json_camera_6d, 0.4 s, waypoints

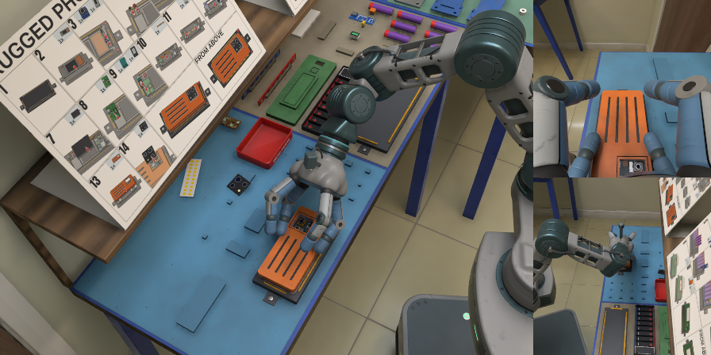R 52 106 1124, -39 92 1, -38 -17 91, 88, tips 0 -50 158, 50 0 157, 0 57 158, -57 0 158. Base. Camera 1061, -8 -58 -81
{"arm": {"position": [0.052, 0.106, 1.124], "rotation": [-0.838, -0.349, -0.420, -0.383, -0.175, 0.907], "gripper": 0.088, "thumb": [0.000, -0.050, 0.158], "index": [0.050, 0.000, 0.157], "middle": [0.000, 0.057, 0.158], "ring": [-0.057, 0.000, 0.158]}, "base": [0.000, 0.000, 0.000]}

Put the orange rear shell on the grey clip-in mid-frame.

{"arm": {"position": [0.052, 0.110, 1.130], "rotation": [-0.838, -0.349, -0.420, -0.382, -0.175, 0.907], "gripper": 0.072, "thumb": [0.000, -0.050, 0.158], "index": [0.050, 0.000, 0.157], "middle": [0.000, 0.009, 0.143], "ring": [-0.009, 0.000, 0.143]}, "base": [0.000, 0.000, 0.000]}
